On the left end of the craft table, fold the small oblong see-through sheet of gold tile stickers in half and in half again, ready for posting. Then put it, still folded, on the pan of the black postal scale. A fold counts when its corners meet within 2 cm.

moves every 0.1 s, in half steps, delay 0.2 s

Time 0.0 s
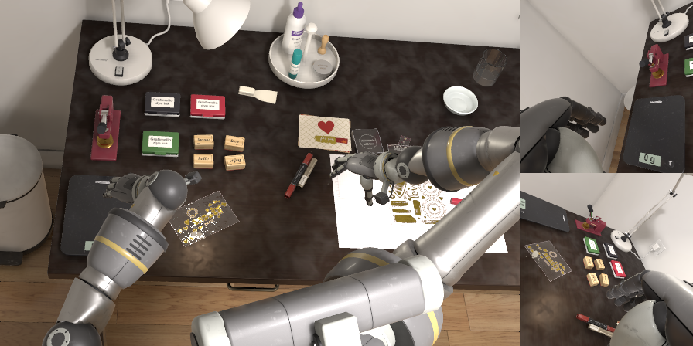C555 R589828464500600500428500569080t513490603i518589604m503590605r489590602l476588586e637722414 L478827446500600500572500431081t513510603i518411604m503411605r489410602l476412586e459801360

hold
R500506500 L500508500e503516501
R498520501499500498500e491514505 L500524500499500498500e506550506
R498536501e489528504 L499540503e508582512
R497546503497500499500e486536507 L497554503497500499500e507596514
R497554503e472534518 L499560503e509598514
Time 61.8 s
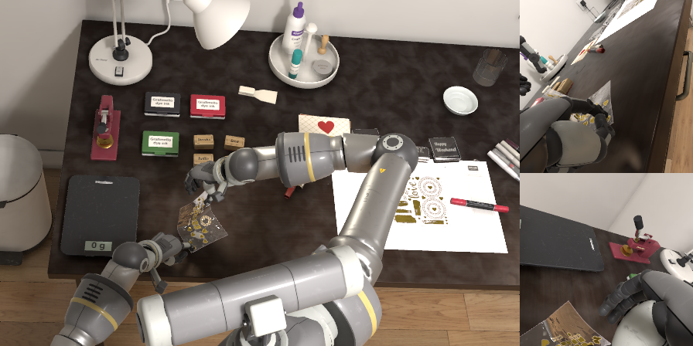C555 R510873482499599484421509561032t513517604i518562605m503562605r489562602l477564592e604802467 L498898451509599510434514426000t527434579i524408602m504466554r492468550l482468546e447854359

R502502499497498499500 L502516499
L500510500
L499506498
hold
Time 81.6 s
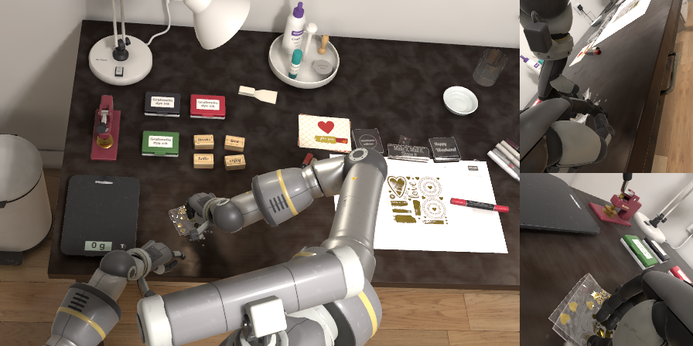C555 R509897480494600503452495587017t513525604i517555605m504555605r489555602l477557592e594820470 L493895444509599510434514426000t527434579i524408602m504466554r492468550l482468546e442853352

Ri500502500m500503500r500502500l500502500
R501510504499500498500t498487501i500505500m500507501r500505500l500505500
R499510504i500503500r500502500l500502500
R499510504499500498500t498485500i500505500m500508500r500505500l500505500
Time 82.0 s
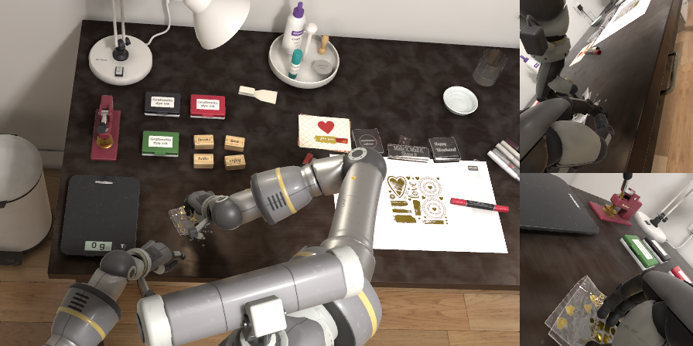C555 R509897481494600502452496587027t513520604i517559605m504559605r489560602l476561592e594819470 L493895444509599510434514426000t527434579i524408602m504466554r492468550l482468546e442853352

Rt498487500i500502500m499506500r500502500l500502500
R501510502t498485500i500505500m499509500r500505500l500505500
R501510502t499483500i500506500m499511501r500506500l501506500
R503510501m500512501
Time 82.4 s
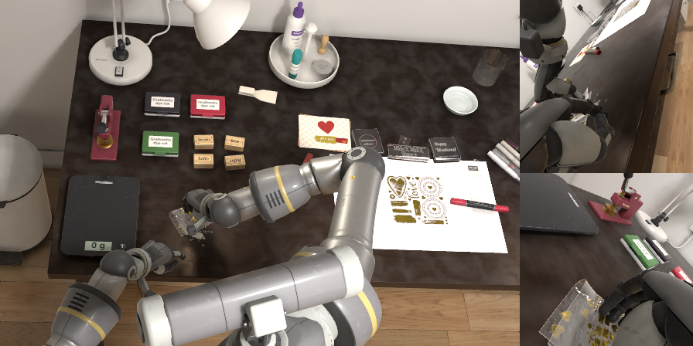C555 R508897482495600502452496587039t512512604i518564605m503564604r489565602l476567592e593819470 L493895444509599510434514426000t527434579i524408602m504466554r492468550l482468546e442853352

Rt499485499i500504500
Rt500488499i500503500m500509501
Rt501499500i500498500m500501501r500498500l500498500
Rt502509501i500495500m500495500r500494500l500495500
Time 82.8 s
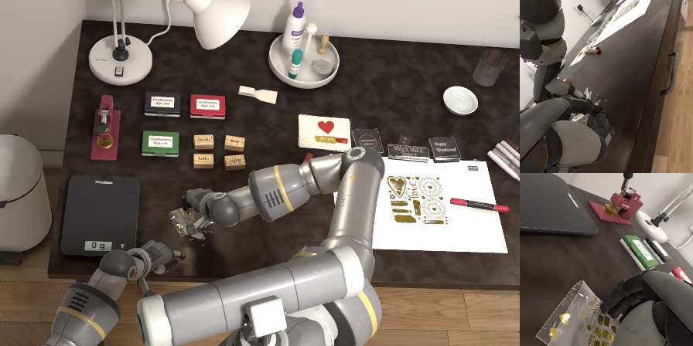C555 R508897482495600502452496587054t511504604i518569605m503572605r489569602l477571592e593819470 L493895444509599510434514426000t527434579i524408602m504466554r492468550l482468546e442853352

Rl500494500
Rt501510501m500495500
R503512501500500500500t501509500i500498500m500497500r500498500
Ri500498500l500498500
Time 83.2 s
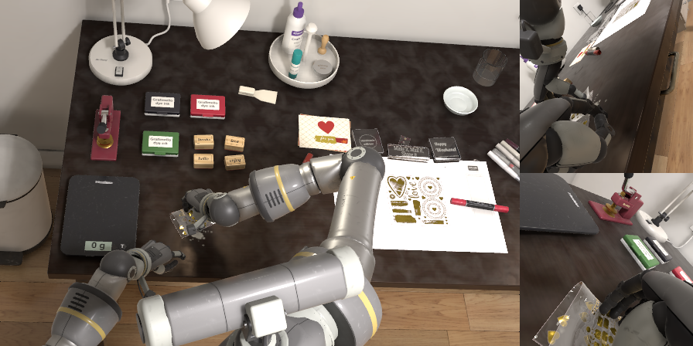C555 R508897481495600501451497587047t511506605i518564605m503568605r490563602l477565592e593819470 L493895444509599510434514426000t527434579i524408602m504466554r492468550l482468546e442853352

Rt502509500m500498500r500498500
Rm500497500r500498500l500497500
Rt501505500m500498500r500498500 L496498506
Rr500498500 L487492511
Rt501504500 L478490523
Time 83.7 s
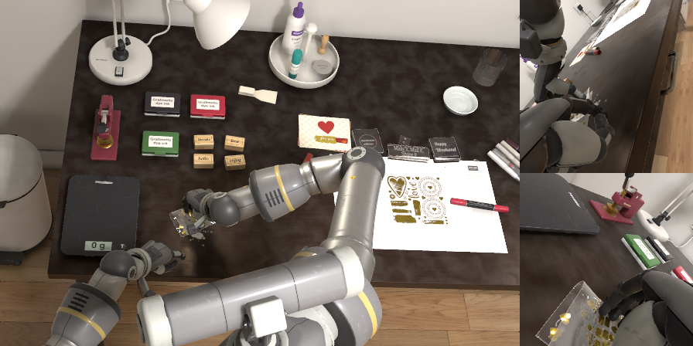C555 R508897481495600500451497587043t512508604i517562605m503565605r490561602l477562592e593819470 L492894444509599510434514426000t527434579i524408602m504466554r492468550l482468546e442853352

Rl500499500 L474492535
Rt501504500i500501500 L479496543
Rr500499500 L488500549
Rt501504500 L502502552
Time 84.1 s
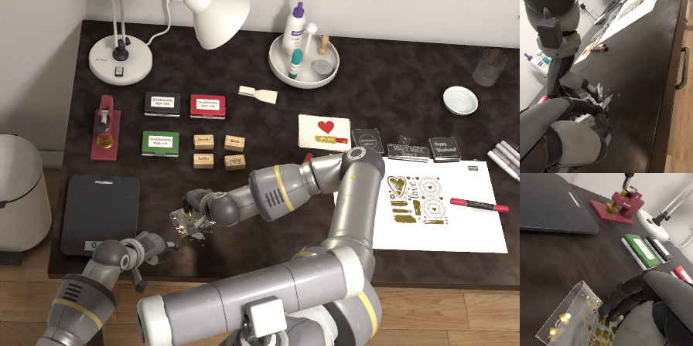C555 R508897482495600500451497587044t512507604i517562605m503565605r490559602l477561592e593819470 L488893451509599510434514426000t527434579i524408602m504466554r492468550l482468546e443851357

L514506552
Rt501503500 L522508545
L528512537
R503510501 L525516527e524498526
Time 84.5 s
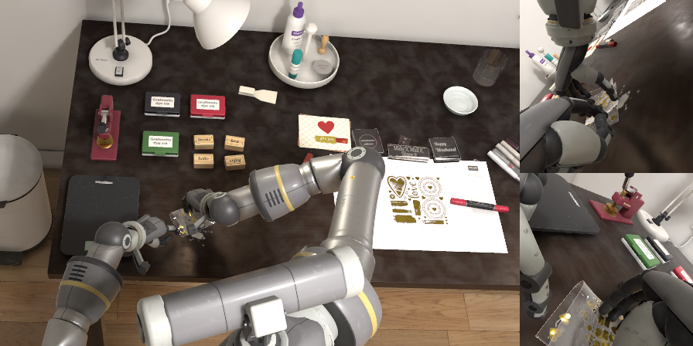C555 R508897482495600501451497587044t512507604i518563605m503565605r490558602l477561592e593819470 L490894462510599510434514426000t527434579i524408602m504466554r492468550l482468546e449850367

L519518519e519498517
L512520511
L506520506
L501520504
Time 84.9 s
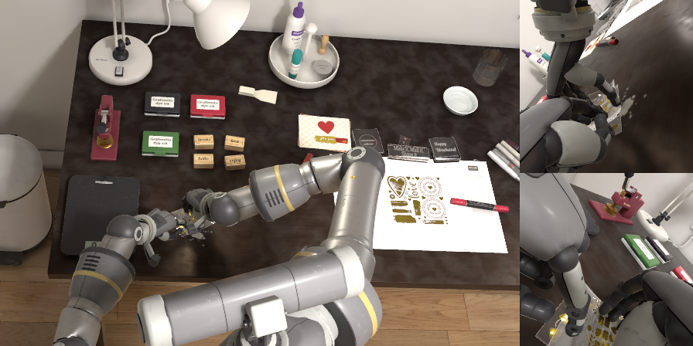C555 R508897482495600501451497587044t512507604i518563605m503565605r490558602l477561592e593819470 L495897466509599510434514426000t527434579i524408602m504466554r492468550l482468546e454850371

L501516502
L500512500
hold
hold
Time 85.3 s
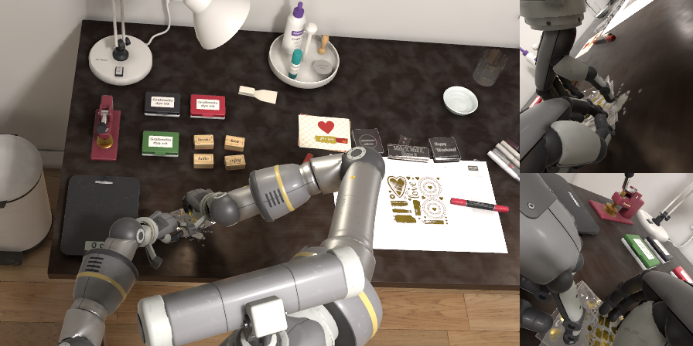C555 R508897482495600501451497587044t512507604i518563605m503565605r490558602l477561592e593819470 L495900466510599511434514426000t527434579i524408602m504466554r492468550l482468546e455852371

hold
R501504502499500498500 L501506502
R501498502497500499500 L501508502
R499488503498494501500t501503500i500501500r500502500l500502500
R499482504500486500500t500504500m500499500r500506500l500506500 Li500501501
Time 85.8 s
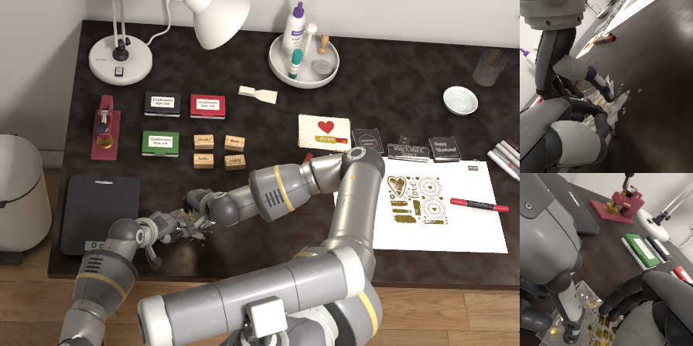C555 R508897482496600500451498587043t512508604i518563605m503565605r490558602l477561592e593819470 L495900467510599511434515426000t527434579i524407601m504466554r492468550l482468546e456852371

R496482508502468499500t500503500i500499500m501500500r500505500l500504500 Li500502502
R494484508503450497500t500507500i500497500m500499500r500499500l500499499e518476498 L499506498498498501500i500503502
R493488511503434497500t500502500i500499500r500499500l500501499e516472498 L502506495498488501500i500504502
R489494512501426497500t500504500i500498500m500496500r500498500l500498500e506472500 L506506492499478503500i500505502
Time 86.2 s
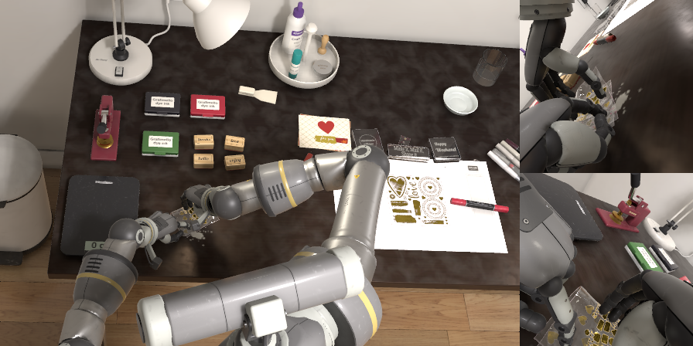C555 R508893483497600500432498573037t512513604i517562605m504564605r490563602l477564592e597815470 L495900467510599511434515426000t527434579i525405601m504466554r492468550l482468546e455852371

R492498513502434499500t500505500i500497500m500495500r500498500l500498500e495470504 L507508489501476502500
R493498511503448501500t500504500i500498500m500499500e486472507 L507508491500478500500i499506502
R494502506504454499500t500500501m500499500r500499500l500499500 L506508492498480501500i499504501
R494502508504456499500t500502500i500497500m500497500r500497500l500497500 L506508492498480501500i499505501
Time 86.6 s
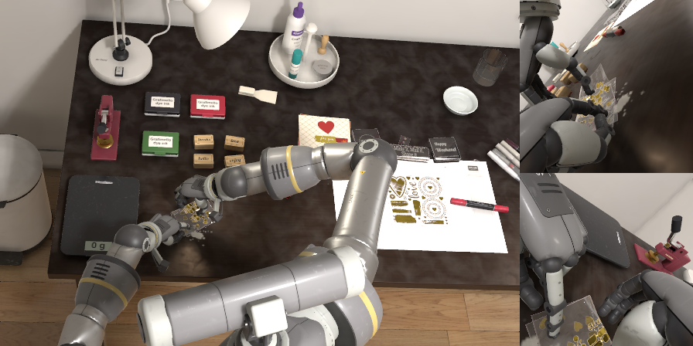C555 R506892485498600500406498533029t513518604i517560605m503560605r490560602l477562592e596809471 L497900465509599513448516416000t527434579i525406602m504466554r492468550l482468546e454854367

R496500508502458499500t500501500i500499500m500499500r500498500e482488504 L507506491498482501500i499506502
R496500506502462499500t501507499i500497500m500499500 L508506493499482503500i499507502
R495504504502462499500t500502500i500499500m500498500e500528500 L506506494499482503500
R496504506502460499500t500503500m500499500r500497500l500497500 L506508492498482501500i499506502e506518492
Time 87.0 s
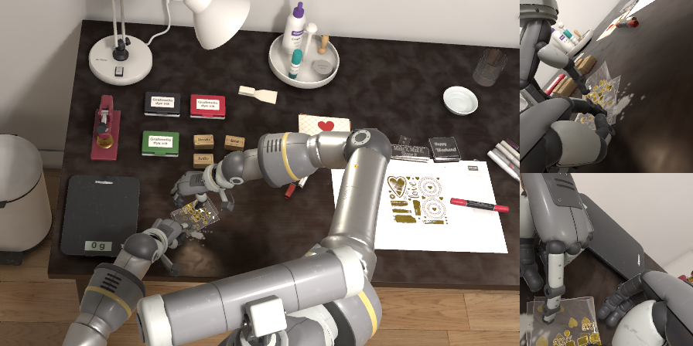C555 R505892487498600502400498505026t513519605i517558605m503559605r490557602l477559592e592806472 L498900464507599515458516411000t527434579i525406601m504466554r492468550l482468546e455857365

R498506507502452499500t499499500r500499500l500499500 L508508493500474500500e515524488
R495502504503440503500t500503500i500497500m500497500r500497500l500497500 L514508491500464500500
R498506501503444503500t500504500i500496500m500495500r500497500l500497500 L518508490498460501500
R498506501503458501500 L516508492498462501500i499506502
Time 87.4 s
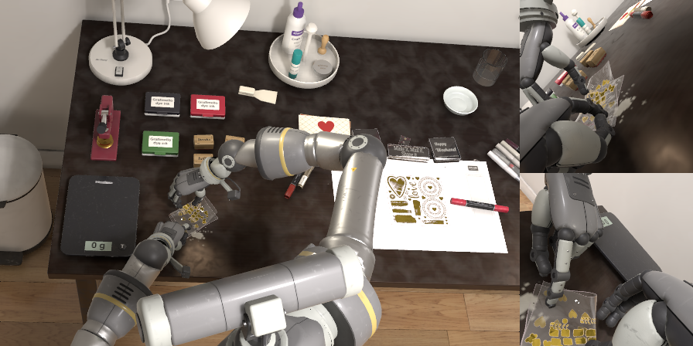C555 R504892488498600503404499471022t513522604i517557605m503558605r490556602l477557592e590813472 L500900463505598517475518405000t527434579i524408602m504466554r492468550l482468546e459863362

R501504502501476502500t500504499m500499500l500499500 L511508494498474501500
R500502500t500499500i500500501m500499500 L505508496498488501500
Rt500501500i500499500 Li499506503
Rt500505499i500497499m500498500
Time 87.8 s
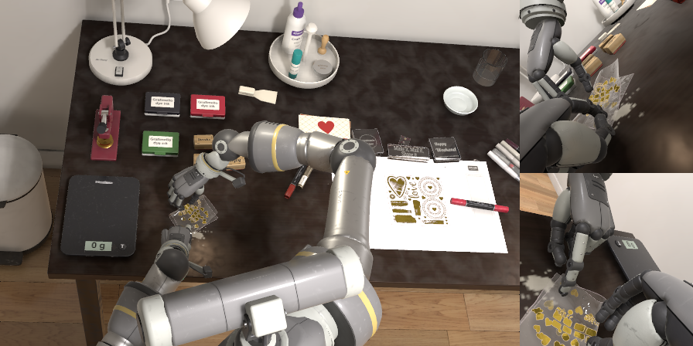C555 R504893488495600503415497447014t513527604i517553605m503554605r490553602l477555592e588816472 L503901461501598518497518402000t527434579i524407602m504466554r492468550l482468546e465868360

Rt500500501i500500499m500500501r500501500 Li500506502
R502506499501500497500t500498500i500501500m500501500
R505512496502502495500m500501500
R505514496
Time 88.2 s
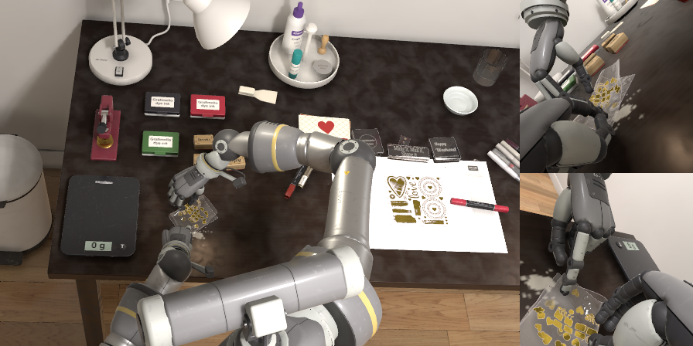C555 R504893488495600503415497447012t513528604i517552605m503553606r490553602l477555592e587816472 L503900462501598519497519402000t527434579i524408602m504466554r492468550l482468546e465868360

R504514499
R502512499 Li500505502
R498510501
R498510505500502500500
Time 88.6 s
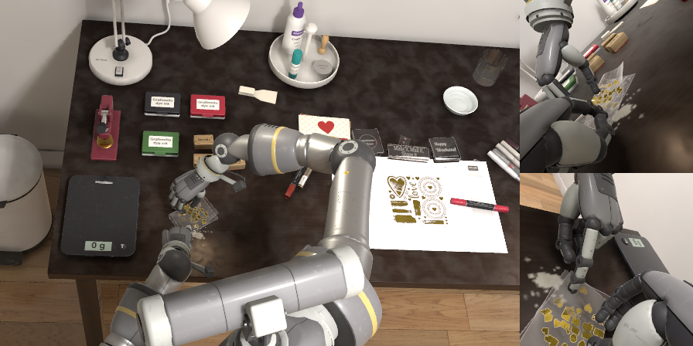C555 R505896487497600504415500448015t513526604i517553605m503553605r490554602l477555592e587817472 L503900462501598519497519402000t527434579i524408602m504466554r492468550l482468546e465868360

R494508508500506500500t500502500m500499500r500498500l500498500
R493506511500510500500i500499500r500494500l500495500
R493506511500510500500
R496508508
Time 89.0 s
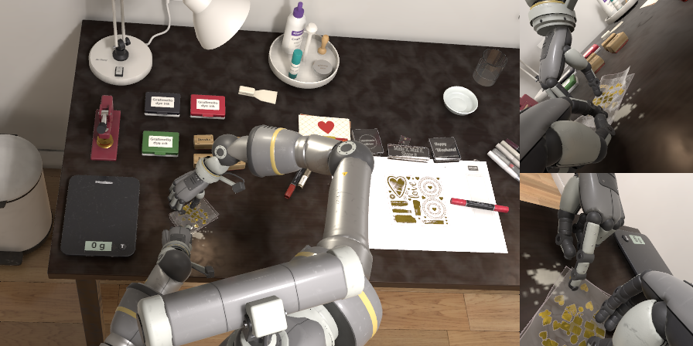C555 R504897488497600504413499451013t514526604i518552605m504553605r490552602l477553592e586817472 L503901461501598519497519402000t527434579i524407602m504466554r492468550l482468546e465868360

R498510505502502499500t499501500m500499500r500498500l500498500 Li500507502
R499510504502502499500
hold
Li500508502
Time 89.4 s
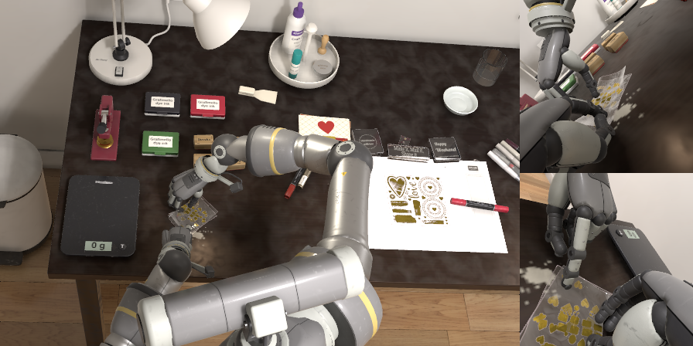C555 R503897489497600504411500454012t514527604i518552605m504552605r490547602l477549592e586817472 L503901461501598519497519402000t527434579i524406601m504466554r492468550l482468546e465868360

hold
Rt498500500
R501510502497508503500r500501500l500501500
R499510503496516508500t498499500i500501500m500501500r500504500l500504500 Li500508503
R498510501498514507500t498496500i500504500m500505500r500508500l499509500
R496510499t499498501i500502501m500502500r500506500l500506500 L497506499
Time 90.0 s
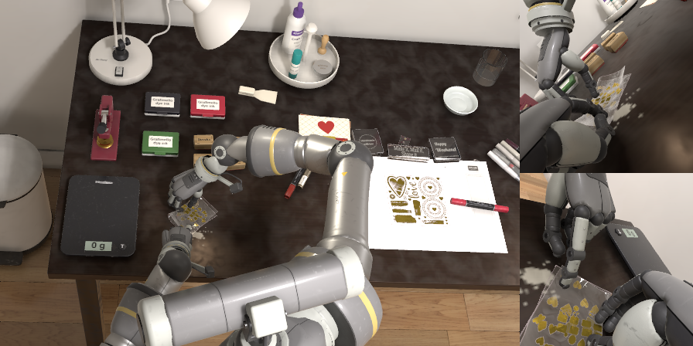C555 R503897489495600503409497459012t514527604i518552605m504552605r490548602l477550592e588818472 L503901461501598519497519402000t527434579i524408602m504466554r492468550l482468546e465868360

R495512498500496500500t499494501i500506501m500504500r500507500l500506500
R495512498499490498500t498495501i500504501m500501500r500503500l501502500
R496512495499488498500t498491500i500508500m500505500r500505500l501505500
R496512495500490500500t498495501i500503500m500501500r499500500l500501500
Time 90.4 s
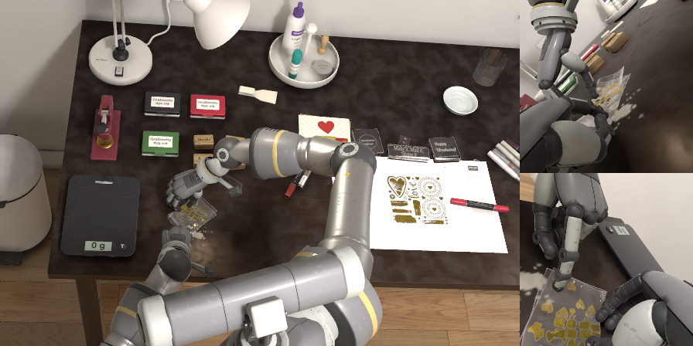C555 R502897489494600503409496459019t514524604i518556606m503556605r490557602l477558592e587818472 L503900461501598519497519402000t527434579i524408602m504466554r492468550l482468546e465868360

R497512497500490500500t498492500i500506499m500503500r500503500l500503500 Li499507502
R496512495500490500500i500506500r500501500
R496512495500492500500t497490500i500510500m500505500r500505500l500505500
R496510495499492498500i500509501m500502500r500502500l500502500
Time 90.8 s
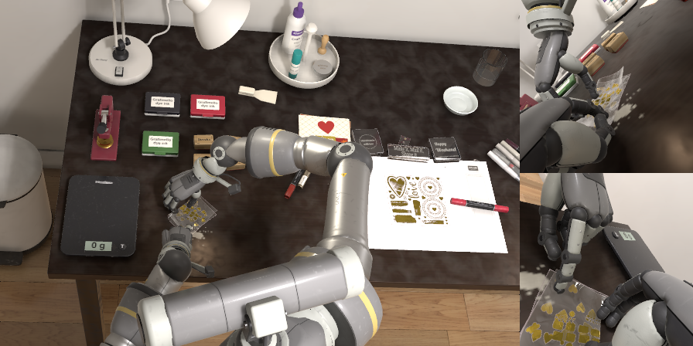C555 R501897488494600503412497452026t514519604i517558604m503559605r489559602l477561592e586819472 L503900462501598519497519402000t527434579i524408602m504466554r492468550l482468546e465868360

R496510495499492498500t497488501i500513501m500505500r500505500l500505500 Li500506502
R497510497500494500500t498490501m500502500r500502500l500502500
R499510498500496500500t498488500i501511500m500505500r500505500l500505500
Rt498485500i501514500m500506500r500506500l500506500 Li499506502
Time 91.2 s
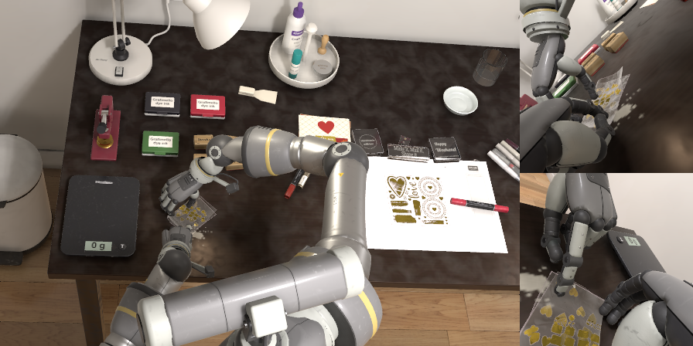C555 R500897487495600503414497448036t513515604i517565605m503563605r489563602l477565592e584819472 L503900461501598519497519402000t527434579i524408602m504466554r492468550l482468546e465868360

R499512498t498484499i501514499
R502512499500498500500
R505512502i500499500 Li499506502
Rt497491499i500493501
